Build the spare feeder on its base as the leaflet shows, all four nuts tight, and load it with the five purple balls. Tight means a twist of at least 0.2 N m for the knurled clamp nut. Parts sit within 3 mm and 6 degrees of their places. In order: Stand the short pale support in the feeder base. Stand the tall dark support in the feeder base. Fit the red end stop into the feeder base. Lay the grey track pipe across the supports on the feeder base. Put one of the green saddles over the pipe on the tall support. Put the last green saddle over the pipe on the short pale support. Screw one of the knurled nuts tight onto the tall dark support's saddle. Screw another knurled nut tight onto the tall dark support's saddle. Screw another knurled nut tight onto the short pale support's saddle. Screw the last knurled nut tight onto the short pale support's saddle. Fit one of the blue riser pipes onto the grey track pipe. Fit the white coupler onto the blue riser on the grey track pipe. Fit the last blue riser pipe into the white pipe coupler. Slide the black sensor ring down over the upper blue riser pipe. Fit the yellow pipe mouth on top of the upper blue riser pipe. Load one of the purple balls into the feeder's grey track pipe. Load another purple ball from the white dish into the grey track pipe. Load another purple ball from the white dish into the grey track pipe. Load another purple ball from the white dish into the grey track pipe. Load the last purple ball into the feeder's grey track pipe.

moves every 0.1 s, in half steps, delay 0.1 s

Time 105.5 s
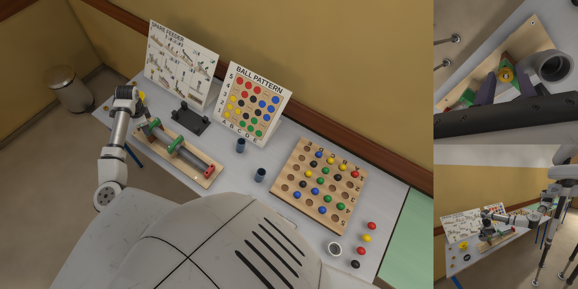C563 R420719383500600500440500580036e426667293

R500498500500410500500
R500500500500434500464
R500500500500462500500
R500500500500484500500
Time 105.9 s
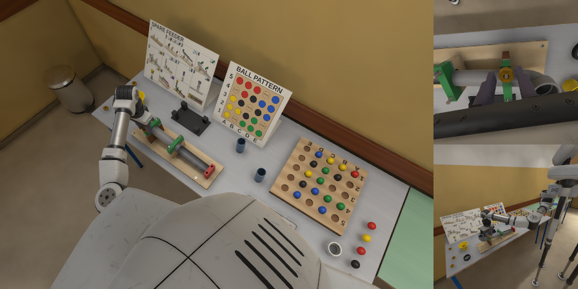C563 R420718383500600500409500542036e426668293

hold
R500502500500498500500
hold
hold
